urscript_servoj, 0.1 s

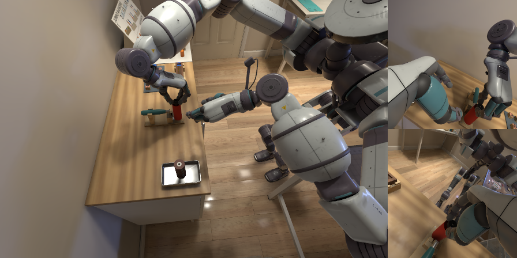R joints 155 14 -129 62 -30 110 36, 788 -105 1013, 1 -1 -100, -100 -1 -1, 15, tips 22 41 152, 34 76 154, 8 77 154. L joints 122 48 -68 129 48 -77 125, 728 22 1077, 35 -68 -65, -89 -46 0, 36, tips 21 -19 153, 21 -97 155, 9 -54 93. Torso joints 280. Base. Camera 856 422 1556, -15 -55 -82, -96 29 -2
servoj([2.7039, 0.2482, -2.2469, 1.0793, -0.5307, 1.9237, 0.6228]) # right
rq_move(224) # right
set_thumb([0.022, 0.041, 0.152]) # right
set_index([0.034, 0.076, 0.154]) # right
set_middle([0.008, 0.077, 0.154]) # right
servoj([2.1235, 0.8350, -1.1849, 2.2459, 0.8322, -1.3496, 2.1752]) # left
rq_move(178) # left
set_thumb([0.021, -0.019, 0.153]) # left
set_index([0.021, -0.097, 0.155]) # left
set_middle([0.009, -0.054, 0.093]) # left
set_torso([0.280])
set_base([0.000, 0.000, 0.0000])

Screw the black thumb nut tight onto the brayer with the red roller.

servoj([2.7029, 0.3420, -2.2325, 1.1193, -0.3865, 1.7495, 1.0117]) # right
rq_move(255) # right
set_thumb([0.024, 0.065, 0.143]) # right
set_index([0.032, 0.065, 0.150]) # right
set_middle([0.008, 0.064, 0.149]) # right
servoj([2.1233, 0.8338, -1.1855, 2.2458, 0.8314, -1.3506, 2.1756]) # left
rq_move(177) # left
set_index([0.021, -0.096, 0.155]) # left
set_middle([0.009, -0.054, 0.092]) # left
set_base([0.000, 0.000, 0.0002])
